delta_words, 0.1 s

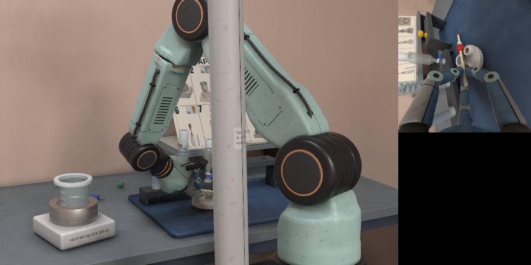R 2 456 1412, 52 56 65, -39 83 -40, 3, tips 0 -11 146, 8 5 146, -8 5 146. Base. Camera 1403, 1 21 98, 100 -3 0

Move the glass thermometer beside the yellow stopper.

R right 3 up 10 away 2 tipnear 3 tipleft 4 close 3t500506497i493494495m507497496 B500500500
